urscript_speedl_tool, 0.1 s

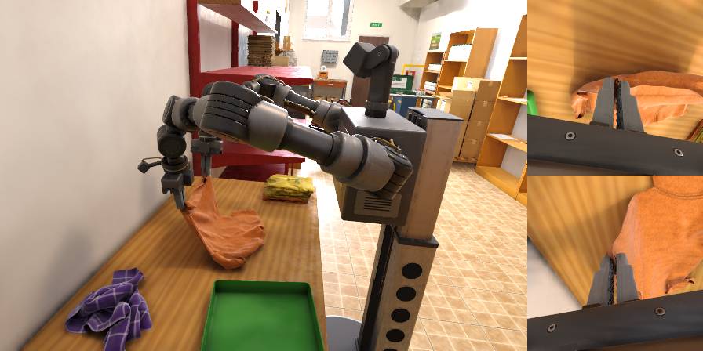R -199 422 1106, -3 98 -21, 99 1 -13, 6. L -228 423 842, 2 98 21, 9 -21 97, 6. Base. Camera 1414, 2 36 93, 100 -4 0

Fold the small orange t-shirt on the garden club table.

speedl(in_tool([-0.018, 0.102, -0.147, -0.13, 0.01, 0.03]), a=5) # right
rq_move(238) # right
speedl(in_tool([-0.113, 0.043, -0.153, 0.00, -0.11, -0.07]), a=5) # left
rq_move(239) # left
set_base([0.000, 0.000, 0.00])
